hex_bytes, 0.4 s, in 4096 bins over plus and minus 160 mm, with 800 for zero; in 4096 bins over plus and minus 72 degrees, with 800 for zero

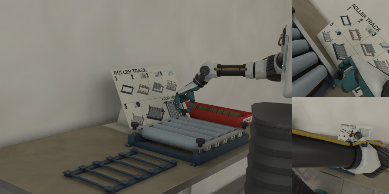R 196 442 1979, 0 100 0, -96 0 30, 22, tips 14 27 124, 24 63 126, 6 64 125, -10 43 56, -22 42 51. Base. Camera 532, 1 19 98, 100 -5 0

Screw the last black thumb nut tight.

8068047FD7FE801ABCED4800800800800800800800800800800800800800800800800800800
